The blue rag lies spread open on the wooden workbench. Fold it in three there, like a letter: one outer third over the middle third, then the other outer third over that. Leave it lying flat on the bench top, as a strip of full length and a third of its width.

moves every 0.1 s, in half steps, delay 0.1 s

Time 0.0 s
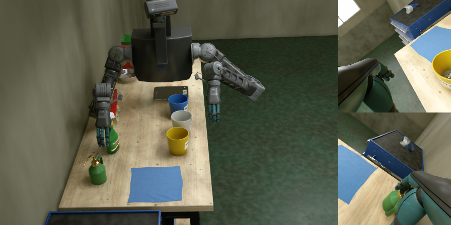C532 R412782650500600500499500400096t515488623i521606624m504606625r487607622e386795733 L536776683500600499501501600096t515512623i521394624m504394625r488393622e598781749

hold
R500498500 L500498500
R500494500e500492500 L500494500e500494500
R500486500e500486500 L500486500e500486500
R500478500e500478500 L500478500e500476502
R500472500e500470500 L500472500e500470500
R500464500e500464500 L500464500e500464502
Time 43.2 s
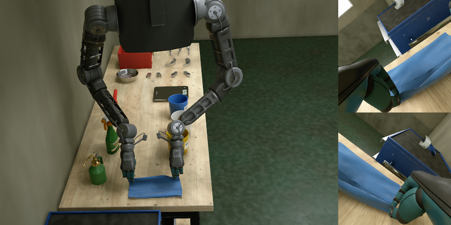C532 R441816610500600500502500400000t515540623i516555624m506545562r490543556e392722695 L490815610500600500498500600000t515461623i517446624m507455562r490457556e555726683

R502508454 L502508446
R501508466 L502508458
R501506470 L502506466
R501504482 L501504482
hold
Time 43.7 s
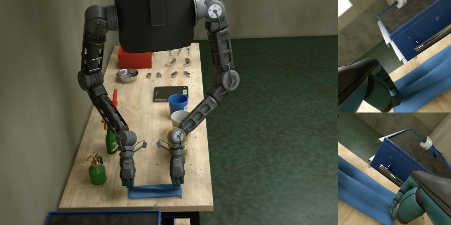C532 R441818601500600500502500400000t515540623i516555624m506545562r490543556e394724688 L490817599500600500498500600000t515461623i517446624m507455562r490457556e551725677

L500500500
hold
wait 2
R498500502
hold
hold
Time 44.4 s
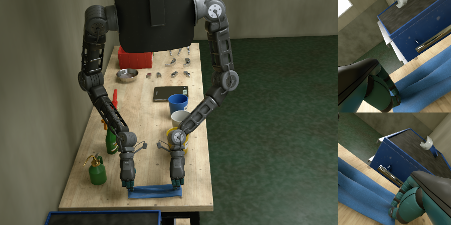C532 R441818601500600500502500400000t515540623i516555624m506545562r490543556e394724688 L490817599500600500498500600000t515461623i517446624m507455562r490457556e551725677

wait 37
L500500492
Ri501493498 L499500486
Rt501506498i501494498 L499500488
Rt501505498 L502500496
R502502500t501503499i501497499m500500502r500499502 Lt500497499i500503499m500500502r500501502
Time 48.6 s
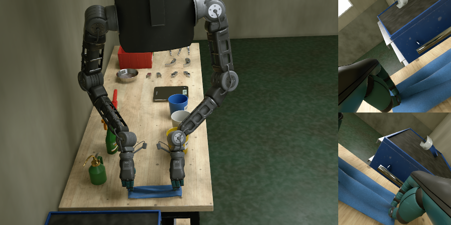C532 R441818601500600500502500400000t515540623i516555624m506545562r490543556e394724688 L490817597500600500498500600000t515461623i517446624m507455562r490457556e550725675

Rt500497500i500502500m500499507r500498506 L500500498t500502501i499498501m500501507r500503506
R500500498t500494501i499505501m500497508r500499507 Lt500506502i499494502m500503508r500502506
Rt500493501i499506501m500499508r500500507 Lt500507502i499493502m500501508r500501506
Rt500495501i499504501m500500505r500499505 Lt500505501i499495501r500500505
Rm500501503 Lt500502500i500498500m499499503
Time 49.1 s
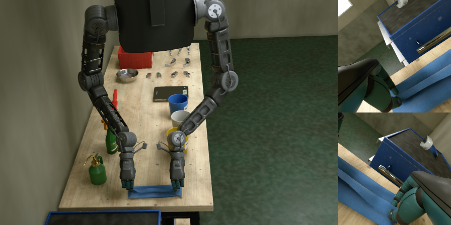C532 R441818601500600500502500400002t515534624i516560625m506543572r490541564e394724688 L490817597500600500498500600003t515466625i516440626m507457572r490459563e550725675

Rm500500502 Lm499500502
Rt500497500i500503500m500500501 Lt500503500i500497500
R500498500 Li499497500m500500501
R500496498t500495500i499505500 L502498498t500505500i499495500
R500492498i499504500 L502492498t500504500e508498494
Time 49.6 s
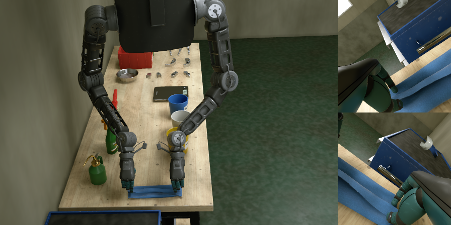C532 R441817600499600500502500400010t515529624i515564625m506543574r490540566e394724688 L491817597500600500498500600010t515471625i515436625m506456574r490459566e550725675

R500486498 L500486498
R500482508 L498480506i500498500
R499480518 L497478520
R499486530 L500486546
R499494534 L499494564
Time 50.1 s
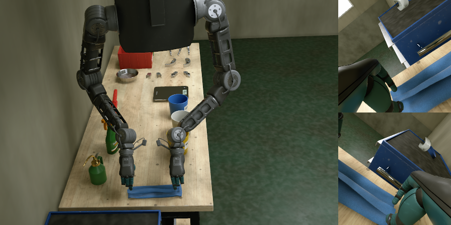C532 R441813604500600500502500400012t515527624i515566625m506543574r490540566e391723691 L490812603500600500498500600013t515473625i515433625m506456574r490459566e554725678

R499498526 L498498550
hold
hold
hold
R500524504e504502492 L500524502
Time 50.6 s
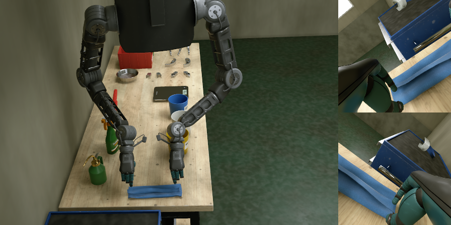C532 R441813607500600500502500400012t515527624i515566625m506543574r490540566e391722694 L490812607500600500498500600013t515473625i515433625m506456574r490459566e556725683

R500544506 L500542502
R500544506 L500544502
R502530502t500502500i500499500 L500530500t500498500i500501500
R500516496t501506499i501495499m500500499r500500499 L500518498t500494499i500505499m500500499
R500510496t500505500i500496500m500500501r500500501 L500506494t500494500i500504500m500500499
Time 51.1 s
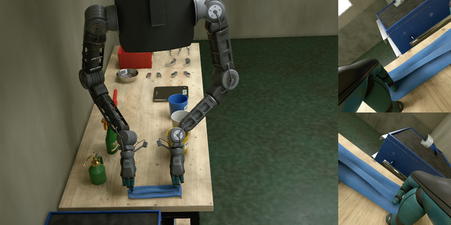C532 R441821607500600499502499400008t515529624i515563625m506543574r490540566e394723692 L490820607500600500498500600010t515471624i515436625m506457574r490459566e552726681

R502508498t499500500i500502501m500500501 L502506496i500503501m501500500
R502508498t500503499i500499500m500500499r500501500 L502506496t500497500i500502501m500500501
R502508498t501508498i501495499m500500497r500500497 L502506498t500496500i500502501e502500490
R502508498t501511497i501493498 L502506498t500496499i500501500
R502506498m500500497r500500497 L502506498t501492498i501505499m500500498r500500498
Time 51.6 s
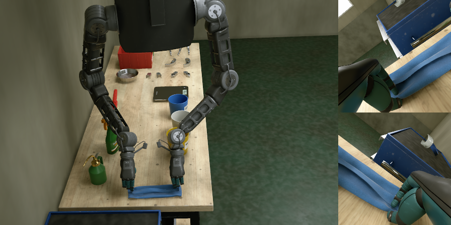C532 R441821604500600499502499400000t516537623i517555623m506543572r490540564e395724690 L490820605500600499498501600000t515464624i516444625m506457575r490459566e552726680

Rt500506498m500500497r500500497 Lt501488496i501508497m500500497r500500497
Rm500500497r500500497 Lm500500497
Rm500500497r500500497 Lm500500497r500500497
Ri500497500m500500497r500500497 Li501506498m500500497r500500497
Rt500505499m500500497 Lm500500497
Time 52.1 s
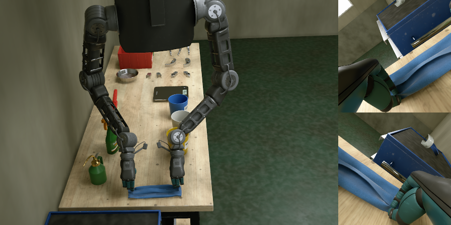C532 R441821604500600499502499400000t516539622i517554623m507544567r490540559e395724690 L490820604500600500498500600000t516460623i517446624m506456570r490459561e551726679

Rm500500497r500501497 Lm500500497r500500497
Rt500506499i500496499m500500497 Lm500500497
R500498502t500507498 L502496502m500500497r500499497
R500484500i501496499m500501498r500501499 L502482500m500500497
R500466492t500507498 L502466492m500500497
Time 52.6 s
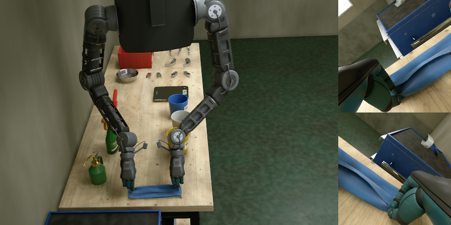C532 R441820604500600500502500400000t516539623i517554624m507544564r490542556e394724690 L490819605500600500498500600000t516460623i517447624m506456566r490458557e552726679

R499454480i501495498m500501499r500502499 L501454480r500499499
R499452470t501507498 L501452470m500499498
R500458462i501494498 L500458462
R501470468 L501470468
R501486482
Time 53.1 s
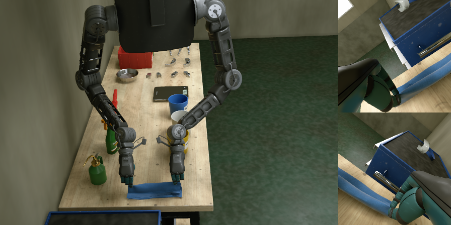C532 R441809597500600500502500400000t516539623i517554624m507545563r490543555e390723687 L490808597500600500498500600000t516460623i517447624m506455563r490457556e555725677

Rt500507498 L500498498
hold
hold
Rt501508498i501493498
hold
hold
Rt501509497i501492497
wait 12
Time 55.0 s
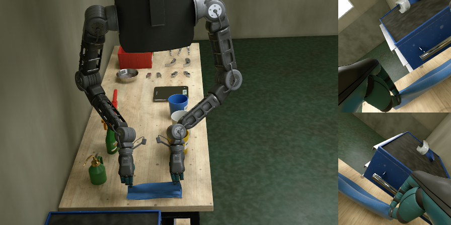C532 R442809597500600500502500400000t515540624i517554624m507545563r490543555e390723687 L490808597500600500498500600000t516460623i517447624m506455563r490457556e555725676

hold
hold
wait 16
R499508516 L501508514
R497518530e497496516 L499518530e503502512
R498532542 L498532542e499502516
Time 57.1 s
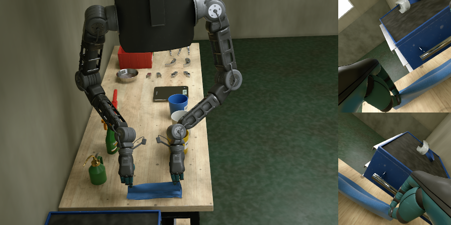C532 R441810598500600500502500400000t515540624i517554625m507545563r490543555e390723688 L490809598500600500498500600000t516460623i517447624m506455563r490457556e555725678

R500540538 L500538538e493504516
R501540532 L499538532e489506515
R499534524 L499536524e488506511
R499520512 L499520512e492504504
R500508504
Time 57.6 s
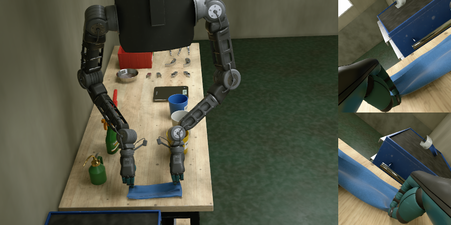C532 R441819607500600500502500400000t515540624i517554625m507545563r490543555e393723692 L490818607500600500498500600000t516460623i517447624m506455563r490457556e553726681

hold
R500500500
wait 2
Rt500506498i500494498m500500502r500499502 Lt500494498i501505498
Rt500498500i499501500m500499504r500497506 Li501504498
Rt500494501i499506501m499499509r500499507 Lt500497499i500502499m500500502r500500502
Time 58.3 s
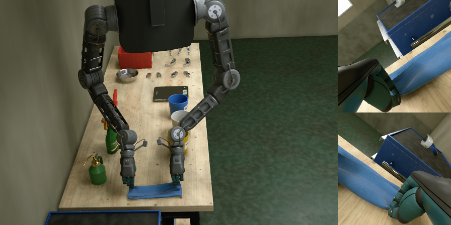C532 R441819607500600500502500400000t515539624i516555625m507544566r490541559e393723692 L490818607500600500498500600000t516460623i517446624m506455563r490457556e553726681

Rt500493501i499507501m500499506r500498508 Lt499502501i499497501m500503505r500501505
Rm500500503 Lt499506501i499494501m500501509r500500507
Rt500494500i499505500m500500502 Lt500510501i499490501r500501506
Rt500496500r500500501 Li499493501m500499505r500501505
R500498500t500495500i499505500m500500502 L500498500t500507500i499494500r500502503
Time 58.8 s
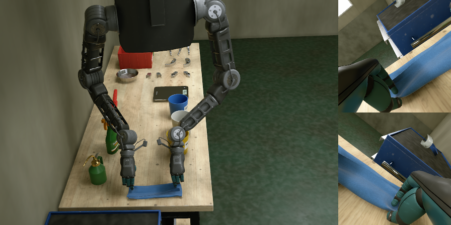C532 R441819607500600500502500400007t515531624i515563625m506544572r490540566e393723692 L490818607500600500498500600007t515469624i516437625m507456572r490459564e553726681

R500490500t500496500i500504500m500500502 L500492500t500504500i500496500m500500502
R500482498t500495500i500505500m500500502 L500482498t500505500i500495500
R500470492t500496500i500504500 L500470490t500504500i500495500
R501460482t500495500i500505500 L499460482t500506500i500494500
R503446472t500496500i500505500 L499446472
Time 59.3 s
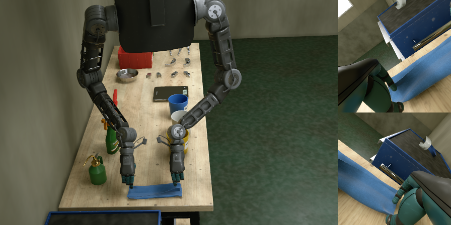C532 R441813605500600500502500400017t515524624i515569625m506544574r490540566e391722692 L490813605500600500498500600017t515476624i515430625m507456574r490460566e556725681

R502438464t500495500i500505500 L499438466t500506500i500494500
R502434460t501495500i500504500 L498436460e513492475
R504436458t501494500i500505500 L498438458t500506500i499495500e511492471
R504446462t500495500i500504500 L498446460e505494474
R505458468t500495500i500505500 L499458466t500506500i500495500e501496478
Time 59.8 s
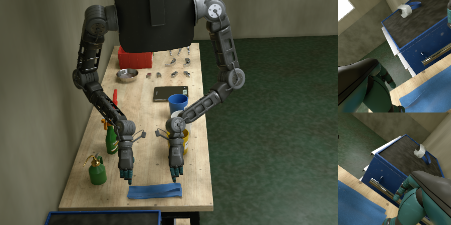C532 R442798595500600500502500400028t515517624i515577625m506544574r490540566e387722687 L490797596500600500498500600029t515483624i515423625m507456574r490460566e559724676

R503472478t500496500i500504500 L497472476e499496484
R501484484t500497500 L499484486
L500494494
hold
R500500500
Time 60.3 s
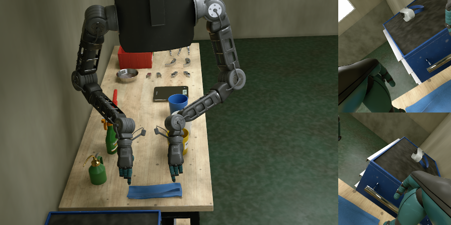C532 R443794592500600500503500400034t515513624i515581625m506544574r490540566e387722685 L490793592500600500498500600035t515487624i515420625m507456574r490460566e558723673

hold
L500504502t500494500i500505500
L500524508t500495500i500504500
L503548516t500495500i500504500
L505560522t500496500i500504500
L505560522t500491500i500510500
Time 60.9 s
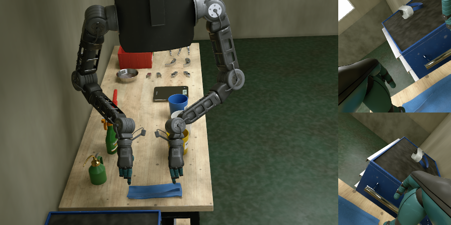C532 R443794592499600500502500400034t515513624i515581625m506544574r490540566e387722685 L490802595500600500498500600025t515481624i515426625m507456574r490460566e557724675

L503560520t500490500i500511500
L503560516t500499500i500502500e484504501
L504558500t500496499i500504499m500500499r500500499
L503550480t500497500i500503500m499500500r500499500
L501532470t500497500i500503500r500500501
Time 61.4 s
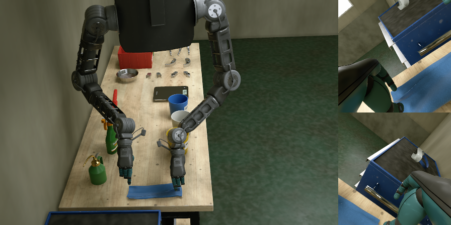C532 R443793592499600500502500400034t515513624i515581625m506544574r490540566e387722685 L491817595500600500498500600012t515473624i515435625m506456574r490460566e551725674

L501516470t500497501i500502501m500500501r500500501
L503510474t500498500i500502500
L501510480t501493498i501507498m500500498r500500498
L499508488t500499500i500501500m499500500r500500499
Lm500500501
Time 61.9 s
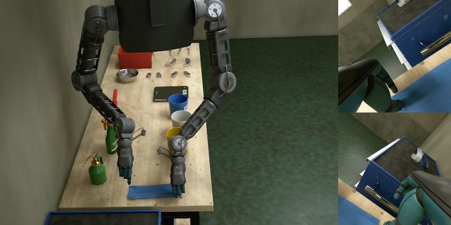C532 R443794592499600500502500400034t515513624i515581625m506544574r490540566e387722685 L491820590500600500498500600006t516468624i516438625m506456573r490460565e547724670

L500500500i499497501m500500501r500500501
hold
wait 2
L500490500
L500480500t500503500i500497500
L500466496
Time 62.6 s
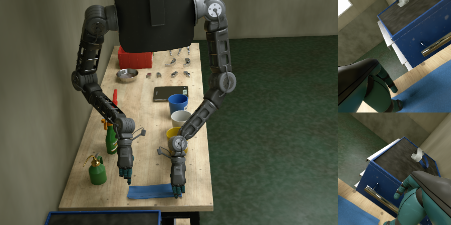C532 R443794592500600500503500400034t515513624i515581625m506544574r490540566e387722685 L491817590500600500498500600011t515471625i515435625m506456574r490460566e548724670

L500454492t500505500i500495500
L497438486e528494495
L497430484t500505500i499495500e528492491
L497426482t500504500i499496500e524492491
L499430480t500505500i500495500e520494489
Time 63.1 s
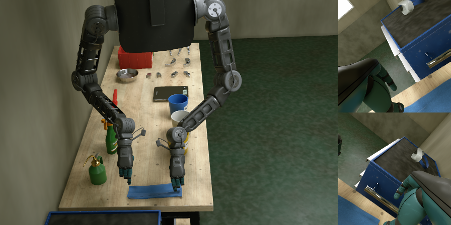C532 R443793592500600500503500400034t515513624i515581625m506544574r490540566e387722685 L491802587500600500498500600020t515477625i515429625m506456574r490460566e555723670

L497440480t500504500i500495500e513494487
L497452484t500505500i500495500
L498468490t500505500i500496500
L500482492i500497500
hold
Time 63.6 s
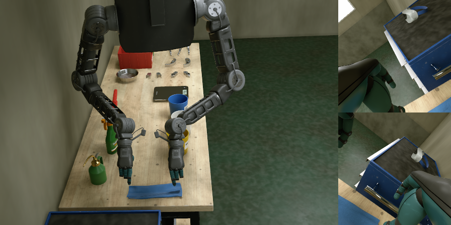C532 R443794592500600500503500400034t515513624i515581625m506544574r490540566e387722685 L490791583500600500498500600030t515484625i515423625m506456574r490460566e557722667

L500498498
hold
hold
hold
hold
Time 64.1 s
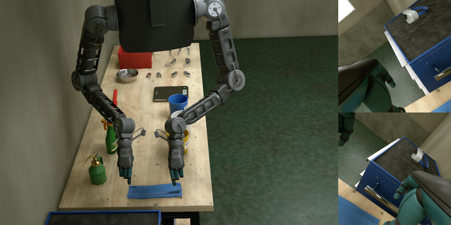C532 R443794592500600500502500400034t515513624i515581625m506544574r490540566e387722685 L490790583500600500498500600031t515484625i515422625m506456574r490460566e557722667

hold
hold
hold
hold
hold
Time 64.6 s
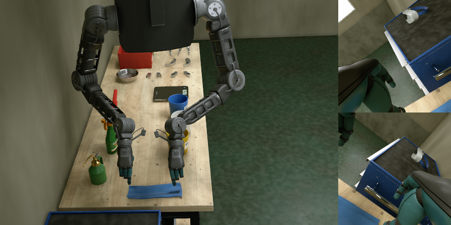C532 R443794592500600500502500400034t515513624i515581625m506544574r490540566e387722685 L490790583500600500498500600031t515484625i515422625m506456574r490460566e557722667

done
